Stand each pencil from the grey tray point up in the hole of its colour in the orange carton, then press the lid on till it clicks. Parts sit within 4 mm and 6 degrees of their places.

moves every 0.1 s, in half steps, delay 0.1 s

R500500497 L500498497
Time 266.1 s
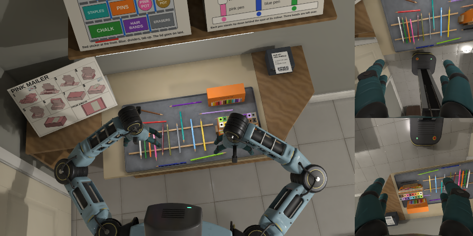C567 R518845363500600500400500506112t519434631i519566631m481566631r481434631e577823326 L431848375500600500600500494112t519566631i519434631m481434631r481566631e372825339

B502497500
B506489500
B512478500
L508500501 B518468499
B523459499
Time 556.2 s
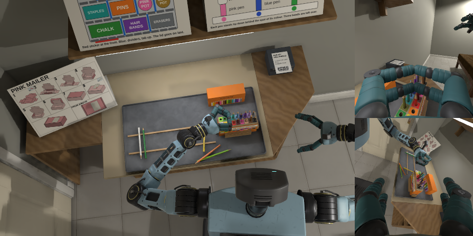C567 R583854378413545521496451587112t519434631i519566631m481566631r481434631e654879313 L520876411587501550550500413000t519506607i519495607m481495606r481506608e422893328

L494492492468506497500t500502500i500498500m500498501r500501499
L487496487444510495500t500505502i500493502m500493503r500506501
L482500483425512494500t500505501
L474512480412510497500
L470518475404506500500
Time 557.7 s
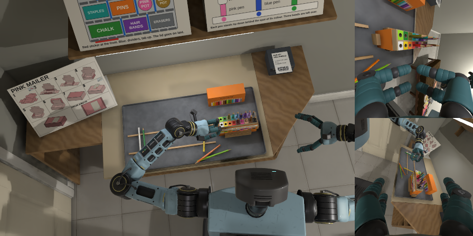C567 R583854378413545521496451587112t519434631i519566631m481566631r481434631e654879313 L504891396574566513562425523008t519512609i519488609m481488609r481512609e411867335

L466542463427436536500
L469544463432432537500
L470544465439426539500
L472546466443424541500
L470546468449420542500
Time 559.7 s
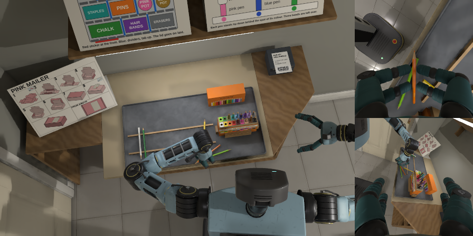C567 R583854378413545521496451587112t519434631i519566631m481566631r481434631e654879313 L485926378493600495440500580008t519512609i519488609m481488609r481512609e421879347

L496522495
L496530495
L495528496
L495524496
L496518498
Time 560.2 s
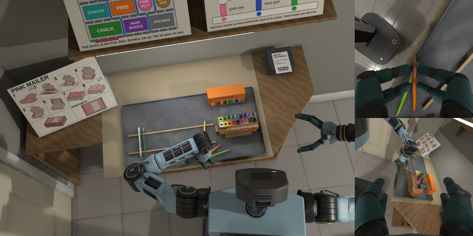C567 R583854378413545521496451587112t519434631i519566631m481566631r481434631e654879313 L485931378493600495440500580008t519512609i519488609m481488609r481512609e421880345

hold
hold
L500502497
hold
hold
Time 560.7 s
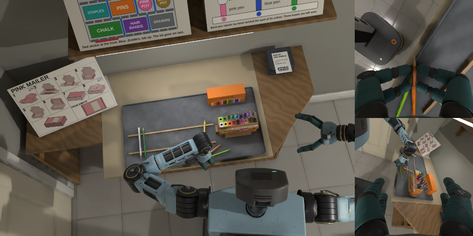C567 R583854378413545521496451587112t519434631i519566631m481566631r481434631e654879313 L485932378494600495440500580008t519512609i519488609m481488609r481512609e420880345

L499500498
hold
hold
hold
hold
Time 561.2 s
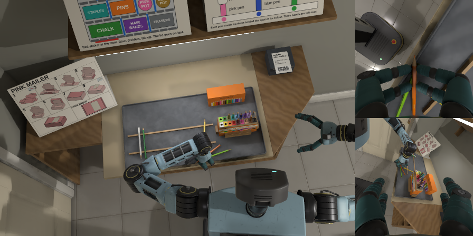C567 R583854378413545521496451587112t519434631i519566631m481566631r481434631e654879313 L485932378494600495440500580008t519512609i519488609m481488609r481512609e420880345

L499500498t500495500i500505500m500505500r500495500
hold
Lt500495500i500503500r500495500
Lt500500499i500502498m500501499r500499499
Lt500499498i500505496m500503497r500497497
hold
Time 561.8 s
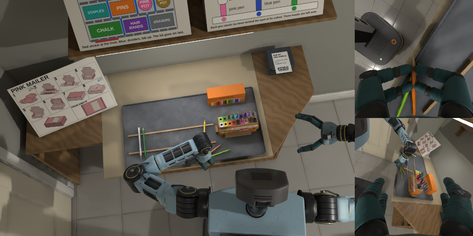C567 R583854378413544521496451587112t519434631i519566631m481566631r481434631e654879313 L485932377493600495440500580003t519508609i519489610m481491609r481509610e420880345

Lm500504497
Lt500498499i500506495r500496497
L497498500i500507495m500504497
L497496500m500504497r500495497
L498492501t500498499i500508494m500505497
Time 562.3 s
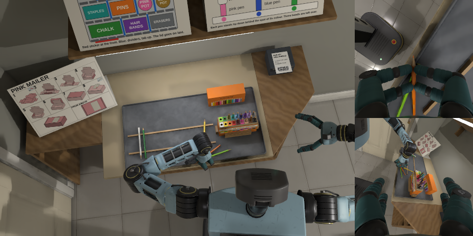C567 R583854378413544521496451587112t519434631i519566631m481566631r481434631e654879313 L485932377493600495440500580001t519507608i519490609m481492607r481507607e420880345

L498490501t500498499i500508494
L502482499t500497498i500505496m500505497r500495497
L500468497t500498498i500504497r500496497
L499464496
hold
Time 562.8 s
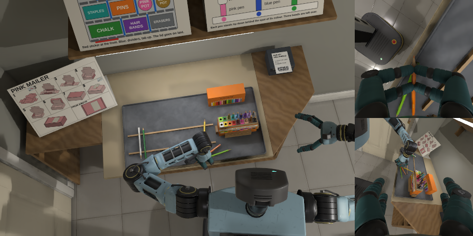C567 R583854378413545521496451587112t519434631i519566631m481566631r481434631e654879313 L485928378494600496440500580000t519507607i519493607m481493608r481507608e420879345

hold
hold
hold
L502480499499510496500
L502464503499522488500
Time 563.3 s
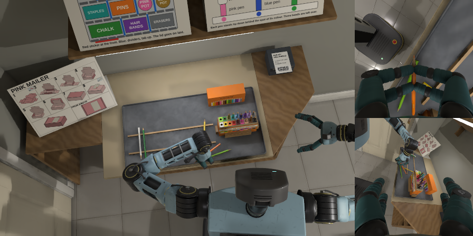C567 R583854378413545521496451587112t519434631i519566631m481566631r481434631e654879313 L484926377494600495441500581000t519507607i519493607m481493608r481507608e420878346

L505448506500536480500
L509444508503548475500t500497498r500495496
L513442510505558471500i500505497m500506496r500494496
L513440513507564467500t500496498i500506496m500507495r500493495
L515440516509566465500t500496497i500507495m500508494
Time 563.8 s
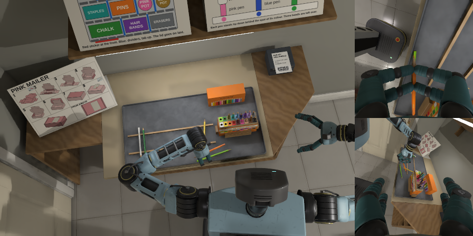C567 R583854378413544521496451587112t519434631i519566631m481566631r481434631e654879313 L487915379510599497472506596000t519507607i519493607m481493608r481507608e416872344

L517440519513566465500r500493494
L520442520519566465500
L519444521522566466500
L519446521524564466500
L519448521529562465500
